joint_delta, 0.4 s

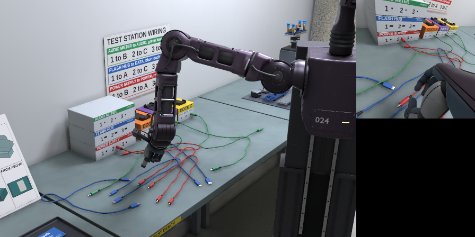R joints 16 108 -90 109 59 -51 -153, 61 -581 928, 16 -36 -92, -98 -16 -10, 7, tips 15 25 91, 15 53 91, 5 36 62, -8 34 55, -18 33 49. Torso joints 771. Base. Camera 1355 -129 1642, -90 -23 -37, -25 97 1

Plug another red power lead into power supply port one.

R500499500498500501499501t499500500i500500501m501501500r500500500l500500499 B512504516
